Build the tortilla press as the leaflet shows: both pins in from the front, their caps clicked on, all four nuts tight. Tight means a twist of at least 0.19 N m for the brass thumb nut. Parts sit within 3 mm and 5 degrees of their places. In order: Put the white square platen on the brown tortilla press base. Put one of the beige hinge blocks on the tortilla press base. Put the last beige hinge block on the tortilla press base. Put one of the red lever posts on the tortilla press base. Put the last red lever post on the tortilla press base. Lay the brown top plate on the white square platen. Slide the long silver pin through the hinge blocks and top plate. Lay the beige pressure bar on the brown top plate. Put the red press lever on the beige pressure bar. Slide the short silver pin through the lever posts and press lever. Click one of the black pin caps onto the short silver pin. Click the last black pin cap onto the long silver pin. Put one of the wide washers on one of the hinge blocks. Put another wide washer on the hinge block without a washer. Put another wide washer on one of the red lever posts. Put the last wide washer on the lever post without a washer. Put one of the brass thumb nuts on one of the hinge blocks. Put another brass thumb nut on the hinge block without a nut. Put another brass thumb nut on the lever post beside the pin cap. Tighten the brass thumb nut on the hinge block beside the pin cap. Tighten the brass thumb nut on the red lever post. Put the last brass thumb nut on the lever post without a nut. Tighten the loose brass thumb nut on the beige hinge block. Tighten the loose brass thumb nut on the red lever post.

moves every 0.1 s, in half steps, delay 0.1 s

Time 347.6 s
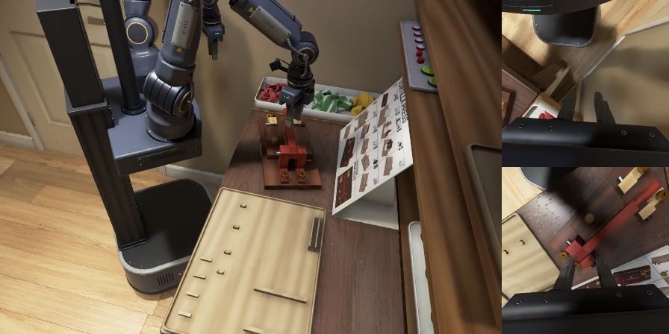C545 R535666464500600499560501580037e473560464 L467672575500600500460500591030e409560582

hold
hold
hold
hold
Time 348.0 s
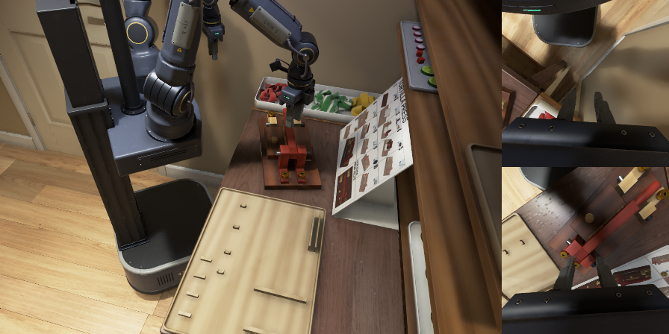C545 R535666464500600499560501580037e473560464 L467672575500600500460500592030e409560582

done
